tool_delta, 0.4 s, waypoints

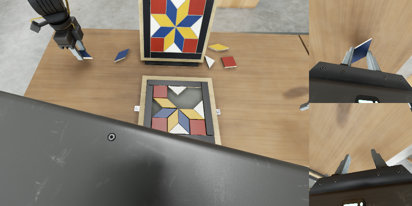R 517 418 151, -1 100 0, 80 0 -60, 62. L -307 447 429, 0 100 0, 2 0 100, 38. Base. Head 14 66. Camera 506, 0 91 41, 100 0 0

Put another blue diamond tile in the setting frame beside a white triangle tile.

R500500500 L367438498501500533496 B500500500
